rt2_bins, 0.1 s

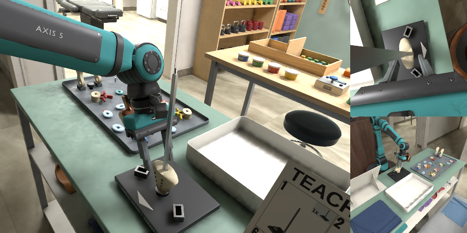R 621 -80 865, 4 -39 -92, -100 -2 -4, 51. Camera 337 -446 1268, 56 65 -52, 79 -60 10

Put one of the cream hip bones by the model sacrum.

0 127 144 134 128 128 128 137
